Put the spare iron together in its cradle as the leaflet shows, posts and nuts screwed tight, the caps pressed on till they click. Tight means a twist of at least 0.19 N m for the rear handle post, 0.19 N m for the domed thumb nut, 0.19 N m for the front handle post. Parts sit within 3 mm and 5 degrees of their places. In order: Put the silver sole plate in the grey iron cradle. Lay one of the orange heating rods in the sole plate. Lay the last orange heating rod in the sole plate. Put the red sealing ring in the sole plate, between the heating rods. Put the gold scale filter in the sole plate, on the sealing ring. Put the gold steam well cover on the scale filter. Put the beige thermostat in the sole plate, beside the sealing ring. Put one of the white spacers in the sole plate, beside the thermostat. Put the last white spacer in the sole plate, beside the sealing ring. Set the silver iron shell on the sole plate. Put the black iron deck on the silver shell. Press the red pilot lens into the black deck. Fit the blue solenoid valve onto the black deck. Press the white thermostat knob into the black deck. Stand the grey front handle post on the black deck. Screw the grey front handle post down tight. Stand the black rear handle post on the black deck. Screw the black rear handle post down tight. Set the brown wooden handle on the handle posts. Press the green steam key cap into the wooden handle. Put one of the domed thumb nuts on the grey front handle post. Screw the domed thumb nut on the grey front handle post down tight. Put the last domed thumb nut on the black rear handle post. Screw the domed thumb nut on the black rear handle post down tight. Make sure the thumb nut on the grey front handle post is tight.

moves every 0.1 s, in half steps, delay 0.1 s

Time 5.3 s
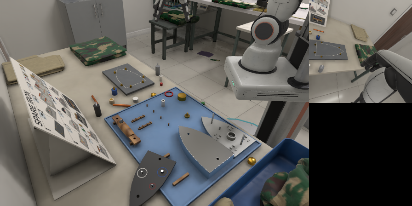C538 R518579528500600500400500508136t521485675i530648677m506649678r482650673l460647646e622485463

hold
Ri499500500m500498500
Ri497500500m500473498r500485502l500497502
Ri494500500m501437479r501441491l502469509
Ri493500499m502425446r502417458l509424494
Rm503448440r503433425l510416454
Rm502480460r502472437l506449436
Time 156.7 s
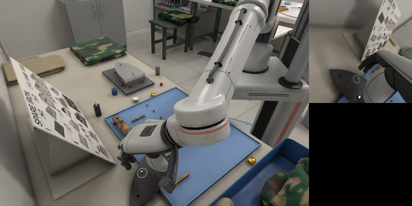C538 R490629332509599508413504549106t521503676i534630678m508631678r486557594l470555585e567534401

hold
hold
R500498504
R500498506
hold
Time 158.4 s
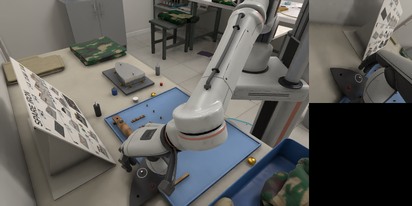C538 R490633333509599508413504549106t521503676i534630678m508631678r486557594l470555585e567536400

R502508500
R502504502
R502502502
R502500502
R502502502
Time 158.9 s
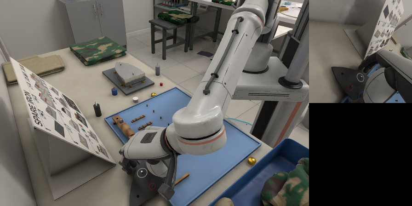C538 R490635333509599508413504550106t521503676i534630678m508631678r486557594l470555585e567537400

hold
hold
hold
Rt500506500i500496500m500495500
hold
Rt500506500i500496500m501495500
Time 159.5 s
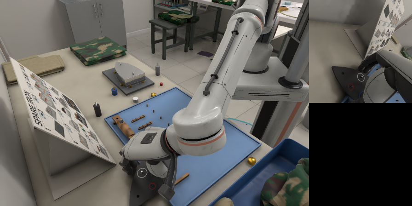C538 R490636333509599508413504550099t521507676i533627678m508627678r486557594l470555585e567537400

Rt500506500i500496500m501495500
Rt500506500i500496500m500495500
Rt500506500i500496500m500495500
Rt500501500i500495500m499500500
Ri500495500m500501500
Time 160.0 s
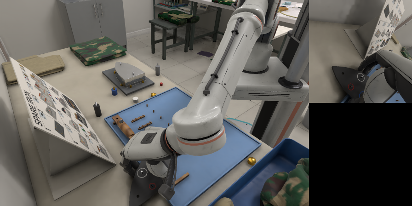C538 R490635333509599508413504549091t521510676i533620678m509623678r486557594l470555585e567537400

Ri500495500
Rt500504501i500499500m500499500
Rt500508501i500499500m500496500r500500498l501501498
Rt501512500i500497500m500495499r500500496l501501496
Rt501512500i500496500r500500496
R500488502r500500496l501501496
R500462504500504502500i499495500m500495500r500500496l501501496
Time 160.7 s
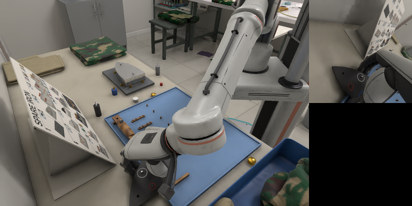C538 R490635333509599508413504550088t521511677i534619678m509623678r486557590l470556581e567536400

R500434510500512502500r500500496
R497416524500522502500r499501496l500500497
R492416542500530502500i500495500r499501496l500500497
R489428560500534500500
R487444576500534500500r500501497l500501497
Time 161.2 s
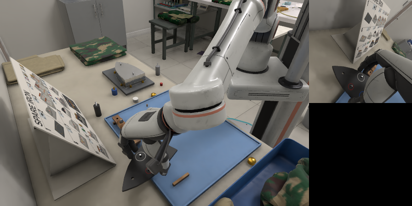C538 R488617339509599505424503565088t522512677i534619678m509623678r486558583l470557575e566529405

R484458587500534500500
R482470595502534500500
R482482599502534502500t500510500r499502499l500501499
R482490599502534502500
R482492597502534500500
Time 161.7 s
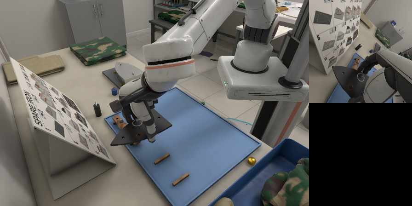C538 R483609363508600501448503586088t522512677i534619678m509623678r486559580l469559573e564518416

R480494597502534500500r500502499
R482496597504534502500
R482494599504534502500
R482494597502534500500
R480494599502536500500
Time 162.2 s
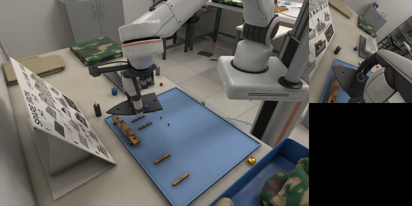C538 R478608389506600499478502597088t522512677i534619678m509623678r486561580l469559572e559513426

R480494599504534502500
R480494597504534502500
R482492599502534502500
R482492597502534500500
R482492597504534500500
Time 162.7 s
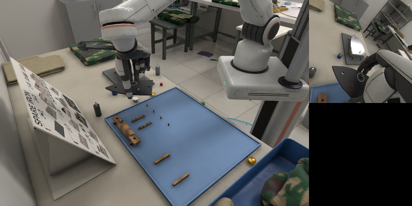C538 R472606416504600498511502599088t522512677i534619678m509623678r486561580l469559572e554511437

R482494597504534500500
R482494595502534502500
R480494595502532502500
R480494595504534500500
R482496595504534500500
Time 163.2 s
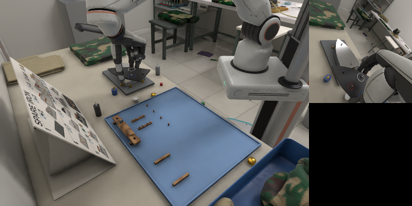C538 R466605442503600498542501591088t522512677i534619678m509623678r486561580l469559572e547513447

R482498595504532502500
R482500595504532502500
R482506595502534500500
R484520589502532500500
R485534581502532502500
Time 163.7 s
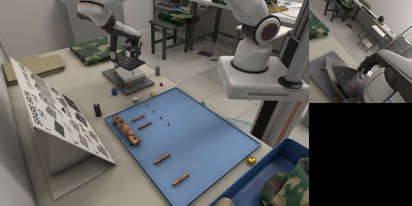C538 R460606468502600499569499572088t522512677i534619678m509623678r486561580l469559572e538520458

R489542560502528502500
R495542532502516500500
R499534512502508500500
hold
hold
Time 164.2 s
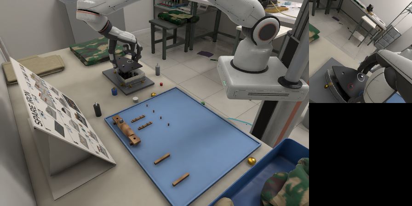C538 R458617479502600501581498559088t522512677i534619678m509623678r486561580l469559572e533528463

hold
R502498500
hold
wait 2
R504498500
hold
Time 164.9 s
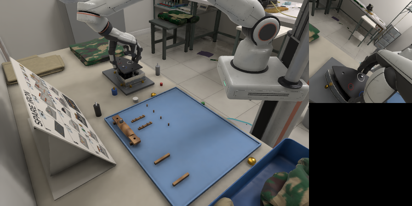C538 R458617479501600501581498559088t522512677i534619678m509623678r486561580l469559572e533527463

R502498500
hold
hold
R502502502498500500500
R504506502496500500500
R504506502
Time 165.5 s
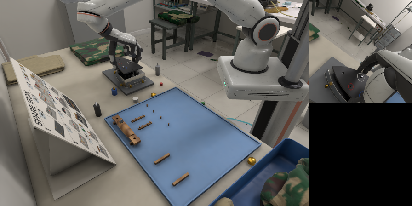C538 R458618479502600499581499559088t522512677i534619678m509623678r486561580l469559572e533527463

R502504502
R502502500
R502502500
hold
R502502502
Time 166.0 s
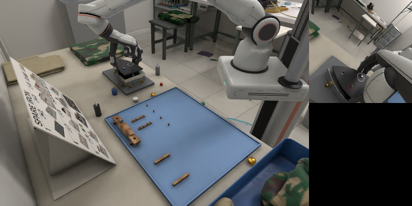C538 R458619479502600499581499559088t522512677i534619678m509623678r486561580l469559572e533528463

R502504502
R502508500
R502508500
R504506500
R504502502
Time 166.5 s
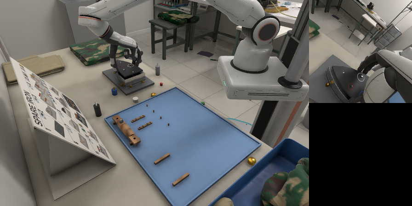C538 R458622479502600499581499559088t522512677i534619678m509623678r486561580l469559572e532528463

R502502502
R502502500
R502502500
R502502500
R504504502
R502498502
